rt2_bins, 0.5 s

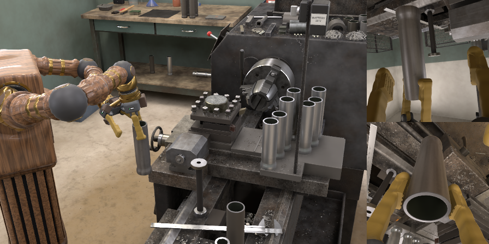R 405 -308 271, 17 -6 -98, 32 95 0, 49. L 397 -206 234, 36 -80 -48, 87 47 -12, 100. Camera 58 -1534 934, 34 83 -45, 92 -40 -4

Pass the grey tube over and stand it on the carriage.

0 128 128 128 128 128 128 180 123 109 115 111 100 100 0
